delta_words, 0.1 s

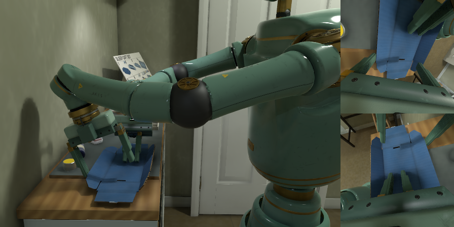R -104 321 701, 0 75 -66, -100 -1 -1, 21. L -148 298 615, 35 94 -2, 93 -35 -3, 110. Base. Camera 349, 0 26 96, 100 -1 0

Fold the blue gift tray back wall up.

R left 1 down 15 tipaway 1 cw 1 close 1 L right 1 down 1 away 2 cw 1 B500500500
